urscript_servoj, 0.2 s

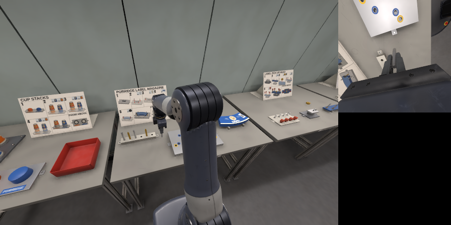R joints -7 30 84 0 65 -82, 509 60 1010, 0 0 -100, -100 1 0, 11. Torso joints 516. Base. Head -14 39. Camera 24 133 1553, 75 -19 -63, -25 -97 0
servoj([-0.1297, 0.5284, 1.4696, 0.0031, 1.1405, -1.4370])
rq_move(230)
set_torso([0.516])
set_base([0.000, 0.000, 0.0000])
set_head([-0.2498, 0.6799])

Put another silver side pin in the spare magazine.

servoj([-0.0331, 0.4915, 1.5241, -0.0018, 1.1238, -1.5312])
rq_move(255)
set_base([0.000, 0.000, -0.0006])
